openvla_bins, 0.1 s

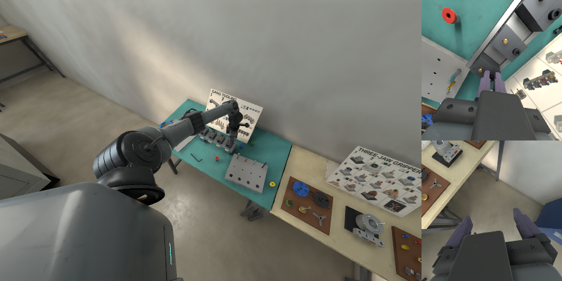R 431 613 424, 62 41 67, 20 74 -64, 94. L 148 -12 1001, 0 57 82, 3 -82 57, 12. Base. Head 76 56. Camera 1800, 0 -56 -83

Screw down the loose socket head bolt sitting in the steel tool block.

128 128 128 128 128 128 255 128 128 128 128 132 134 72 128 128 128 128 128
